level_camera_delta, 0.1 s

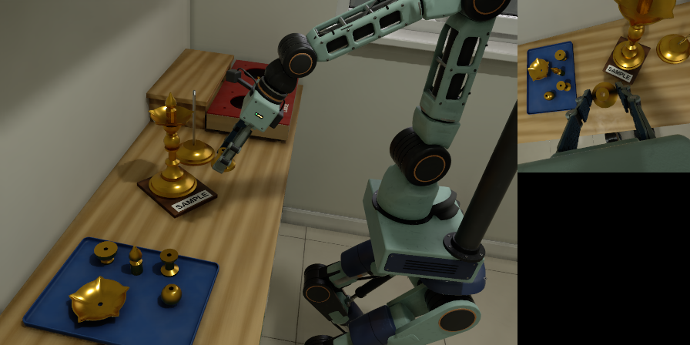R -32 539 840, -47 88 3, 7 0 100, 54. Base. Camera 739, 5 57 82, 100 -9 0

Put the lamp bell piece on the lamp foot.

R500480535500505500491 B500500500
